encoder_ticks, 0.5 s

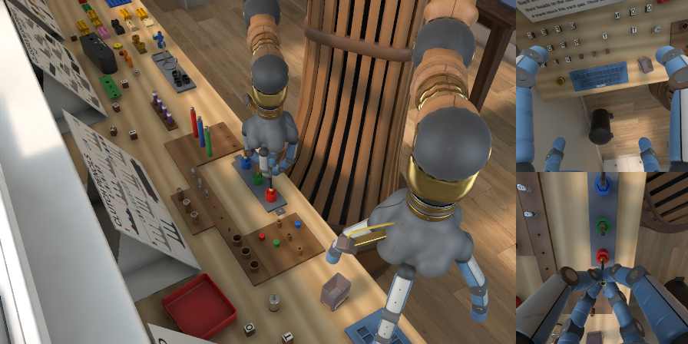R joints 9 4 -37 104 3 -107 -72, 509 -27 123, 0 0 -100, -20 98 0, 3, tips 0 -10 178, 12 1 178, 0 13 180, -11 0 179. L joints 7 52 3 62 -2 -113 80, 849 359 360, 0 0 -100, 0 -100 0, 195, tips 0 110 179, 110 0 179, 0 -110 179, -110 0 179. Torso joints 510. Camera 1302 361 1020, -61 -33 -72, -45 89 -2
2148,2097,1622,3230,2078,830,1230,3,0,-10,178,12,1,178,0,13,180,-11,0,179,2132,2635,2078,2748,2022,762,2959,195,0,110,179,110,0,179,0,-110,179,-110,0,179,510

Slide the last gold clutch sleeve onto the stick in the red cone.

2148,2093,1623,3214,2075,850,1228,0,0,1,172,1,2,172,-1,-6,169,3,1,170,2132,2636,2078,2748,2022,762,2959,195,0,110,179,110,0,179,0,-110,179,-110,0,179,510
